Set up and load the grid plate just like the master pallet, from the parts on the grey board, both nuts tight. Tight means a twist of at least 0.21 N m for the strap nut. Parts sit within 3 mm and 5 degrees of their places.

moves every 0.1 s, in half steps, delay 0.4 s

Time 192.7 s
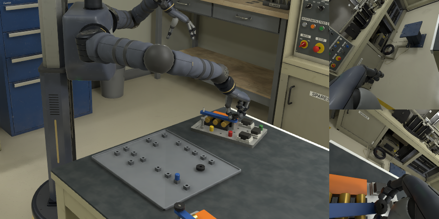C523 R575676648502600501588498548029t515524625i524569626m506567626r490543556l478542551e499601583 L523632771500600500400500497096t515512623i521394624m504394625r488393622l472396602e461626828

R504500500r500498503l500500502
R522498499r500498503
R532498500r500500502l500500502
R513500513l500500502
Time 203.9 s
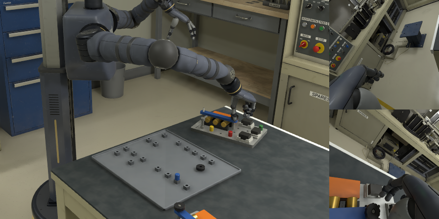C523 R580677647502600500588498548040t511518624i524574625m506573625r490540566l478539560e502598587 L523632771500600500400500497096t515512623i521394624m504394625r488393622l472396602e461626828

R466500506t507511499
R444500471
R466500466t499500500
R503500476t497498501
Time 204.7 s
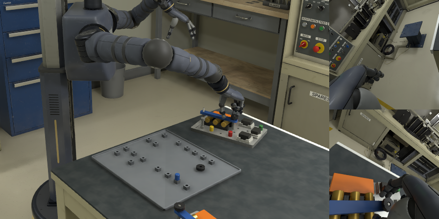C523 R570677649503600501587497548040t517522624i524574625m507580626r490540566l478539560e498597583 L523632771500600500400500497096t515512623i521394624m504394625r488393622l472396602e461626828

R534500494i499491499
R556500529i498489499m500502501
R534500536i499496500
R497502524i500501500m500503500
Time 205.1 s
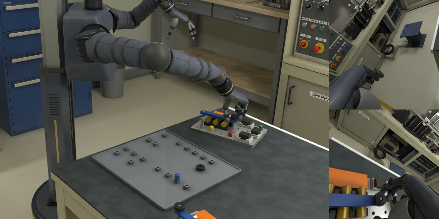C523 R573677643502600501588498548041t515521624i525581626m506571625r490540566l478539560e496599581 L523632771500600500400500497096t515512623i521394624m504394625r488393622l472396602e461626828

R481498521t502502500
R484498527t505503500
R490498537t507503500
R492498537t508506500 L500502504
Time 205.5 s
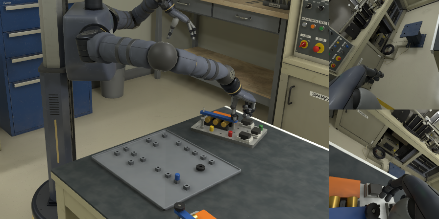C523 R580677647501600500588499548038t512518624i523571625m506572625r490540566l478539560e501600586 L524632771500600500400500497096t515512623i521394624m504394625r488393622l472396602e461626828

R468498508t506509499e487490487
R444502471t502507499
R464500464t499501500
R501500474t498498500
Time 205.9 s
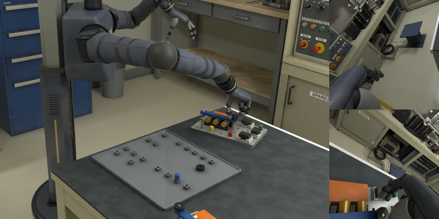C523 R576677652502600500588498548044t514514625i524573625m506573625r490540566l478539560e502600587 L523632771500600500400500497096t515512623i521394624m504394625r488393622l472396602e461626828

R519502475t497498500m499492498
R516502471m499491498 L502500500
R508502463m499491498 L500498496
R508502465m500493499
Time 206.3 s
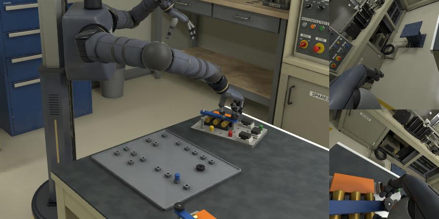C523 R570677649503600501587497548040t517522624i524573625m507581626r490540566l478539560e497599582 L523632771500600500400500497096t515512623i521394624m504394625r488393622l472396602e461626828

R534502492i498492499m500497500
R556500527i498490499m500502501e543502544 L498500502
R534498536i500496500m500504501e534492538
R497500526i500500501e509492512
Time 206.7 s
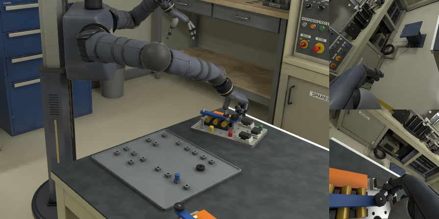C523 R573677644502600501588498548040t515521624i525581626m506571624r490540566l478539560e496599581 L523632771500600500400500497096t515512623i521394624m504394625r488393622l472396602e461626828

R481498521i501502500 L498498498
R484498527t505503501
R490498537t507504501i500501500
R492498537t508506500
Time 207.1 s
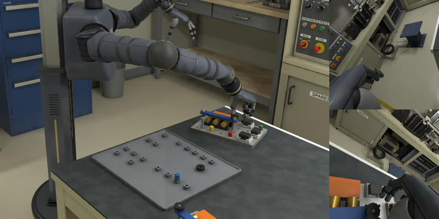C523 R580677647502600500588499548038t512518624i523571625m506572625r490540566l478539560e502599586 L523632771500600500400500497096t515512623i521394624m504394625r488393622l472396602e461626828

R466500506t507510499
R444502469t503508499
R466500464t499501500
R503500476t497498500e492494492
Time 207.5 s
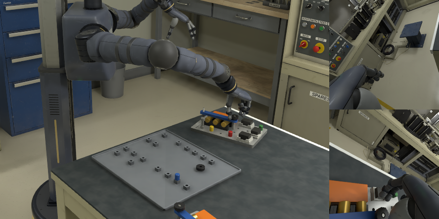C523 R576677653502600500588498548045t514514625i524573625m506573625r490540566l478539560e502598587 L523632771500600500400500497096t515512623i521394624m504394625r488393622l472396602e461626828

R517502475m499492498
R516502473m499491498 L502500500
R521500475m499491498 L500498496
R525500483
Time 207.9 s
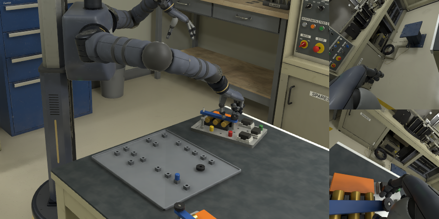C523 R570677648502600501588497548040t517522624i524573625m507580627r490540566l478539560e498598582 L523632771500600500400500497096t515512623i521394624m504394625r488393622l472396602e461626828

R520500493i499495499m500499500
R508500502m500503501
Ri500499500 L498500502
Ri500501500
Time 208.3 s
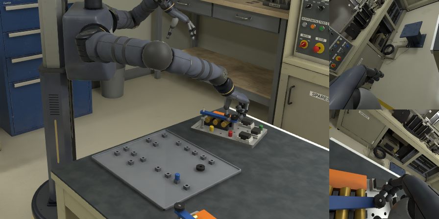C523 R574677644502600501588498548038t515521624i524576626m506571624r490540566l478539560e497598582 L523632771500600500400500497096t515512623i521394624m504394625r488393622l472396602e461626828

R504500502
R521500509
R533500516
R517500519
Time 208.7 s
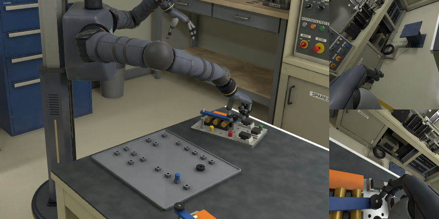C523 R576677644502600501588498548037t515521624i523572625m506573625r490540566l478539560e498599583 L523632771500600500400500497096t515512623i521394624m504394625r488393622l472396602e461626828

R491500519
R481500521e502490504
R482500529t505503500e504488508
R488498537t507504500
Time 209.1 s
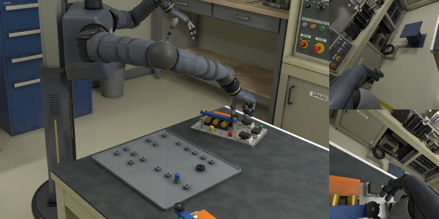C523 R580677646502600500588498548039t514519624i523573625m506573625r490540566l478539560e501599586 L523632771500600500400500497096t515512623i521394624m504394625r488393622l472396602e461626828

R492500535t508507500
R468500506t506510500
R444502471t503508500
R464500464t501503500
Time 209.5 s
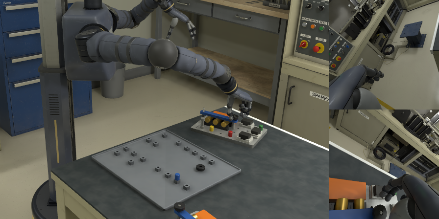C523 R577678650502600500588498548044t511514624i523573625m506573625r490540566l478539560e502598587 L523632771500600500400500497096t515512623i521394624m504394625r488393622l472396602e461626828

R501500474t498499500
R519504475t497497500m500492498
R518504473t497497500m500491498
R521500475m500492498 L500498498
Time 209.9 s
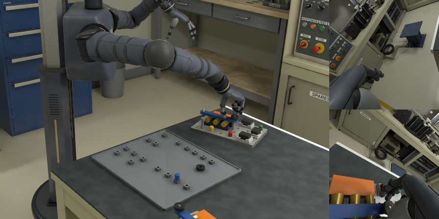C523 R570677650502600501588497548037t518524624i524573625m506578626r490540566l478539560e499598584 L523632771500600500400500497096t515512623i521394624m504394625r488393622l472396602e461626828

R525500483m499494499e509496510
R518500493t500499500i499495500m499500500
R508498502i500498500m500502501 L500502502
Rm500503501
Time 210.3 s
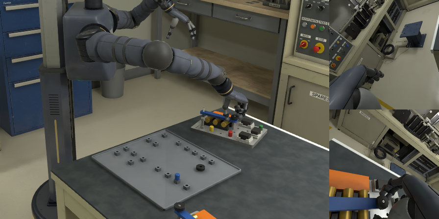C523 R573677646502600501588498548039t516521624i524577625m507573625r490540566l478539560e497598582 L523632771500600500400500497096t515512623i521394624m504394625r488393622l472396602e461626828

Ri500501500
R500498500t500499500i500502500m500502500
R500486500
R498470496
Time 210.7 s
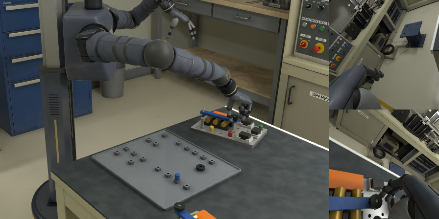C523 R576677644502600501588498548037t515521624i524572625m506572625r490540566l478539560e498598583 L523632771500600500400500497096t515512623i521394624m504394625r488393622l472396602e461626828

R485458477
R471454454500498500500
R456472424500496500500
R444496403500492502500e416510437
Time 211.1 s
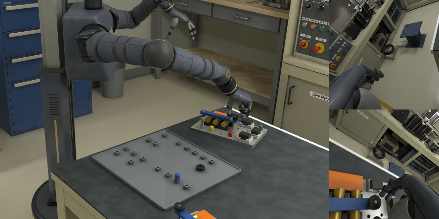C523 R576675644502600501588498548039t515520624i524574625m506574625r490540566l478539560e498597583 L523632771500600500400500497096t515512623i521394624m504394625r488393622l472396602e461626828

R438510395500490502500e415520443
R438516397500488502500
R438518397500488502500
R438518397498486502500
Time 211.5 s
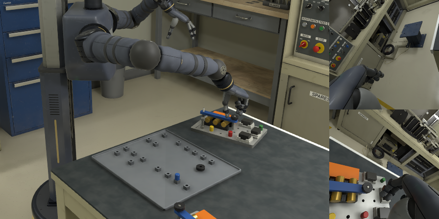C523 R569668631502600500587498550040t515520624i524574625m506574625r490540566l478539560e488596574 L523632771500600500400500497096t515512623i521394624m504394625r488393622l472396602e461626828

R438518395498486502500
R440518395500488502500
R442518399500490502500
R444520405498492502500
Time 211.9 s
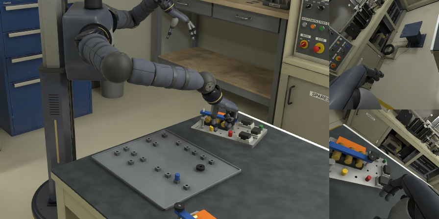C523 R555671608501600501582498557040t515520624i524574625m506574625r490540566l478539560e468602562 L523632771500600500400500497096t515512623i521394624m504394625r488393622l472396602e461626828

R455530422498494502500
R467536444500496500500
R482536469
R493530488
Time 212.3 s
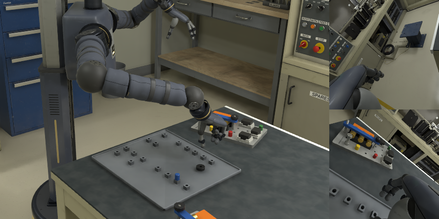C523 R542675585500600501577499564040t515520624i524574625m506574625r490540566l478539560e451608557 L523632771500600500400500497096t515512623i521394624m504394625r488393622l472396602e461626828

R498516496
R500504500
hold
hold
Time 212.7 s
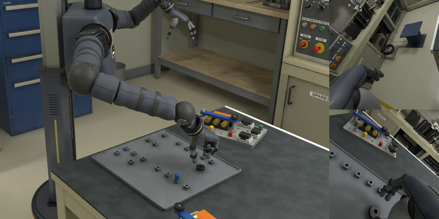C523 R536683574501600501575499566040t515520624i524574625m506574625r490540566l478539560e445610557 L523632771500600500400500497096t515512623i521394624m504394625r488393622l472396602e461626828

R502502500
R506506498
R506510496
R502514498
R500520500
R500524500
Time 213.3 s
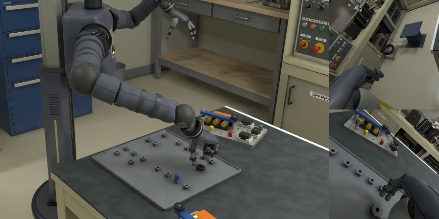C523 R536684574500600500575500566040t515520624i524574625m506574625r490540566l478539560e445610557 L523632771500600500400500497096t515512623i521394624m504394625r488393622l472396602e461626828

R500520500
R500514500
R500506500
hold
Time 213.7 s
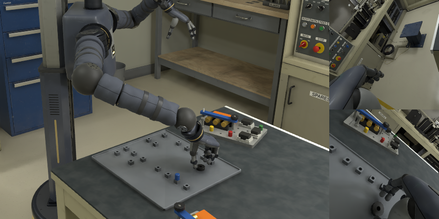C523 R537688573500600500575500566040t515520624i524574625m506574625r490540566l478539560e448610557 L523632771500600500400500497096t515512623i521394624m504394625r488393622l472396602e461626828

hold
Rt500505500i500495500m500495500
hold
Rt500505500i500495500m500495500
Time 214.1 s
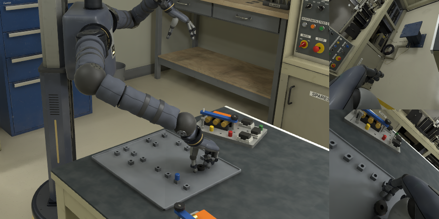C523 R537691573500600500575500566040t515520624i524574625m506574625r490540566l478539560e449610557 L523632771500600500400500497096t515512623i521394624m504394625r488393622l472396602e461626828

Rt500504500i500495500m500495500
Rt500504500i500496500m500495500
Rt500504500i500495500m500495500
Rt500500499i500495500m500495500
Rt500504499i500499499m500499499
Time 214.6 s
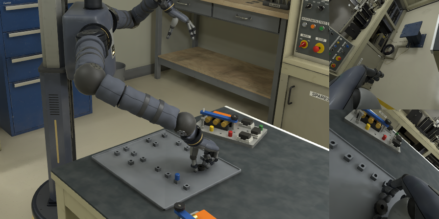C523 R537691573500600500575500566031t515523624i524569625m506569625r490540566l478539560e449610557 L523632771500600500400500497096t515512623i521394624m504394625r488393622l472396602e461626828

Rt501510498i499498499m500497498r500501498l501500498
Rt501517496i499496498m500496497r500500497
R500494500i499494499m500495498r500500497l501500497
R500480504i499493498m500494498r500500497
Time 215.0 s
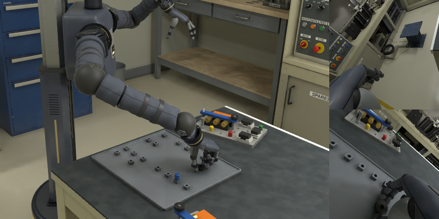C523 R537691573500600500575500566025t515524625i524565626m506564626r490540566l478539560e449610557 L523632771500600500400500497096t515512623i521394624m504394625r488393622l472396602e461626828

R503466520t501513497m500493498r500500497l500500498
R507458546i499492498r500500497l500500498
R508460574r500500497l500500498
R512466597500498502500
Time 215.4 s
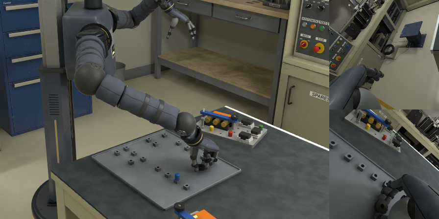C523 R537690573500600500575500566023t515527624i524566625m506565625r490540563l479539557e449610557 L523632771500600500400500497096t515512623i521394624m504394625r488393622l472396602e461626828

R512472611i499493498r500501497l500501498
R513474615500498500500
R513476615
R513474617r499501499l500501498e557482511 Le500498500
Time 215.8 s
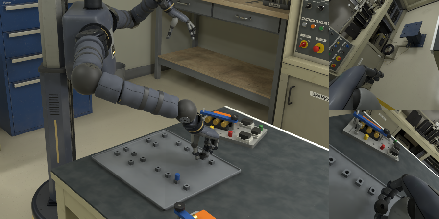C523 R538682583500600500575500566023t515527624i524565625m506564625r490540560l479540555e447609557 L523632771500600500400500497096t515512623i521394624m504394625r488393622l472396602e461626828

R513476617502498500500
R515474615
R513476615500498500500r500502499
R513476615500498500500
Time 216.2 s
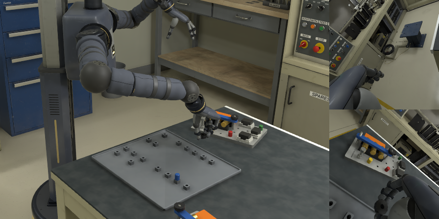C523 R540676612500600500574500567023t515527624i524565625m506564625r490541557l479541552e458607559 L523632771500600500400500497096t515512623i521394624m504394625r488393622l472396602e461626828

R513476613e587474547
R512478611e585472553
R512488597e573482550
R507504580502498500500
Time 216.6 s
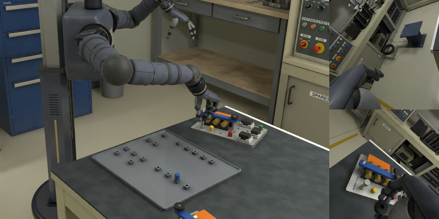C523 R543671634500600500573500568023t515527624i524565625m506564625r490542556l478541551e471603563 L523632771500600500400500497096t515512623i521394624m504394625r488393622l472396602e461626828

R505516554
R503524524
R500522506
hold
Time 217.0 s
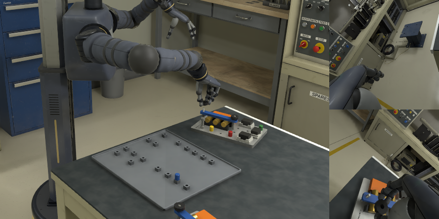C523 R545667659500600500573501569023t515527624i524565625m506564625r490543556l478541551e489598574 L523632771500600500400500497096t515512623i521394624m504394625r488393622l472396602e461626828

hold
hold
R500502500
R500506498
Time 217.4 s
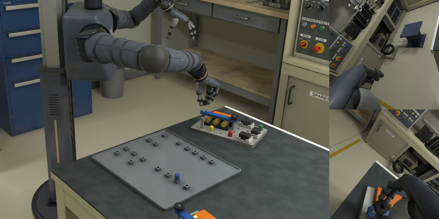C523 R546671666500600500572500569023t515527624i524565625m506564625r490543556l478541551e495600579 L523632771500600500400500497096t515512623i521394624m504394625r488393622l472396602e461626828

R500510496498500500500
R500512496
R500510498
R500510500
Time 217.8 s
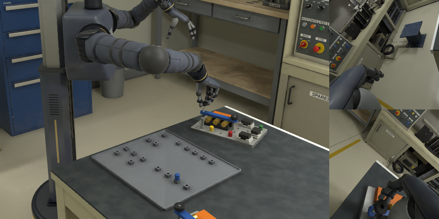C523 R546672666500600501572500569023t515527624i524565625m506564625r490543556l478541551e495601579 L523632771500600500400500497096t515512623i521394624m504394625r488393622l472396602e461626828

R500510500
R500510500
R500508500
R498508500
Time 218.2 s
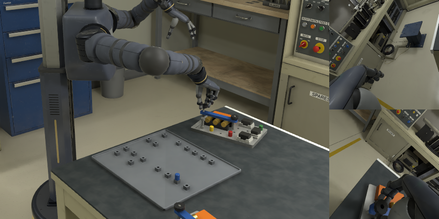C523 R546674665500600500572500569023t515527624i524565625m506564625r490543556l478541551e495602579 L523632771500600500400500497096t515512623i521394624m504394625r488393622l472396602e461626828

hold
hold
Rt501512497i499495498m500495498
Rt500505499i500498499m500498499
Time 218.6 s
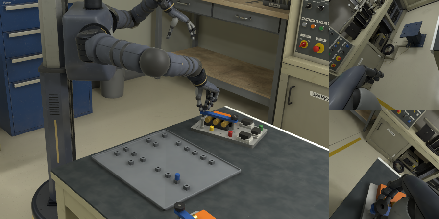C523 R546676666500600500572500569023t515527624i524565625m506564625r490543556l478541551e496603580 L523632771500600500400500497096t515512623i521394624m504394625r488393622l472396602e461626828

Rt500499500i500501500m500501500
Rt500498500i500502500m500502500
Rt500497500i500503500m500503500
Rt500496500i500504500m500504500
Rt500496500i500505500m500506500r500498504l500500502
Rm500505500r500499503l500499503
Rr500498507l501498506
Rr500499505
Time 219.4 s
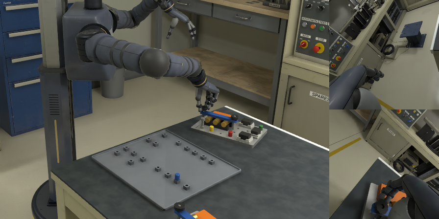C523 R546677665500600500572500569028t515524624i524568625m507567625r490543556l478541551e496603580 L523632771500600500400500497096t515512623i521394624m504394625r488393622l472396602e461626828

R502500500r500500504l500500503
R518500503r500500502l500500502
R532498506r500500502l500500502e517492517
R517498513e515492515
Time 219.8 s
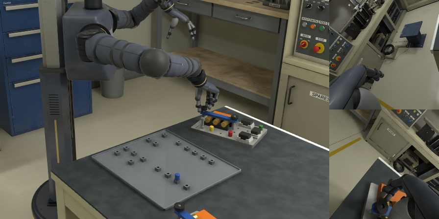C523 R546677665500600500572500569037t515521624i524573625m507573625r490541560l478540554e496603580 L523632771500600500400500497096t515512623i521394624m504394625r488393622l472396602e461626828

R489498521r500499501e509498510
R480498529t500507499
R482498533t503508499
R470498506t504510499
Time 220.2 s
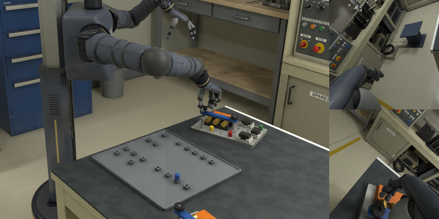C523 R549677666499600500572501569041t515517625i524573625m507573625r490541565l478539558e497602581 L523632771500600500400500497096t515512623i521394624m504394625r488393622l472396602e461626828

R454498465t503511499
R469500456t501503500
R503500474t500498501
R521502481t499497501
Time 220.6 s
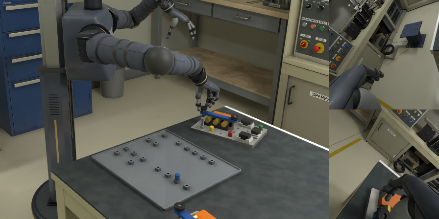C523 R546677671500600499572501569043t513514624i524573625m507573625r490540566l478539559e499603584 L523632771500600500400500497096t515512623i521394624m504394625r488393622l472396602e461626828

R525502477m498490498
R518502469m498491498
R514502465i499497500m499493499
R528502496i498492500m500498500e515492513 L500498496
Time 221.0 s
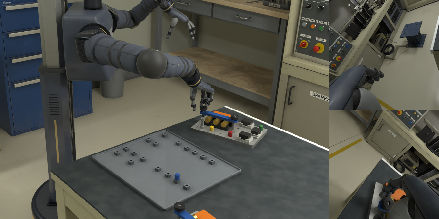C523 R542676665500600500572500570040t516522624i524573625m508580626r490540566l478539559e493603577 L523632771500600500400500497096t515512623i521394624m504394625r488393622l472396602e461626828

R548504535i498489500m501502501e549490545 L500500498
R531500544m501503501 L500502502
R496498528i501500500
R477496517i501502500
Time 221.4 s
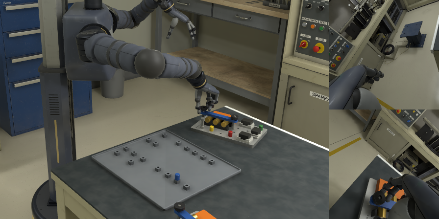C523 R545676660500600500572500569040t515521624i525581626m506571624r490540566l478539559e491603576 L523632771500600500400500497096t515512623i521394624m504394625r488393622l472396602e461626828

R475498519t505502500
R482498529t507503500
R484498535t508505500
R470498506t507509500
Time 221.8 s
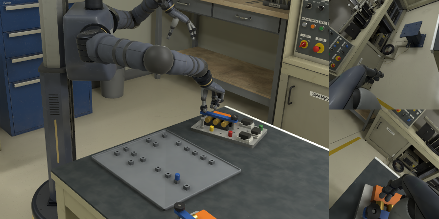C523 R551677666500600499572501569038t511519624i523571626m507573625r490540566l478539559e498602582 L523632771500600500400500497096t515512623i521394624m504394625r488393622l472396602e461626828

R454500463t503509499
R469500454t499502500
R503500474t497499500
R521502481t497498500m499492498
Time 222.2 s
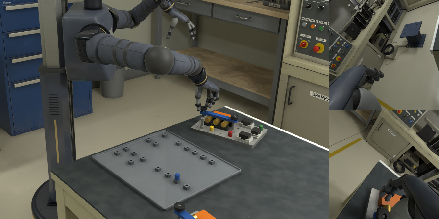C523 R546677671500600499572501569043t515515625i524573626m507573626r490540566l478539559e500602584 L523632771500600500400500497096t515512623i521394624m504394625r488393622l472396602e461626828

R525502479m498490498
R518500469m498490498
R514500465500502500500t500499500m499493498e487492491 L500498496
R530502496i498492499e515490513
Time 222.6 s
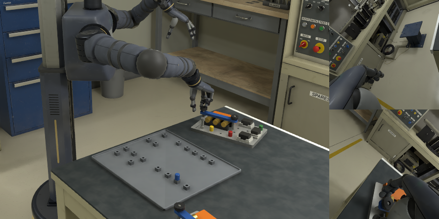C523 R541676665500600500572500570040t517522624i524573626m508581627r490540566l478539559e494603578 L523632771500600500400500497096t515512623i521394624m504394625r488393622l472396602e461626828

R548502535i497489498m501502500
R531500544i499495499m501503501
R496500526i500500501m500503501
R477498517i501502501
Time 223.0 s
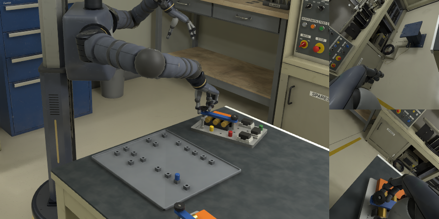C523 R545676660500600500572500569040t515521624i526582626m506570625r490540566l478539559e492602576 L523632771500600500400500497096t515512623i521394624m504394625r488393622l472396602e461626828

R475498519t504503500m500501500 L496498498
R482500529t506504500
R486500535t507506500
R470498504t507509500
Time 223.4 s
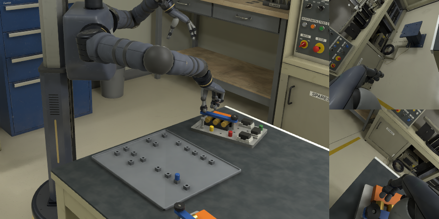C523 R551677666499600499572501569039t511518624i523572625m506572625r490540566l478539559e498602582 L524632771500600500400500497096t515512623i521394624m504394625r488393622l472396602e461626828

R452498463t504510499
R469498456t500502500
R504500474t498499500e485490487
R523504481t497498500m499492499
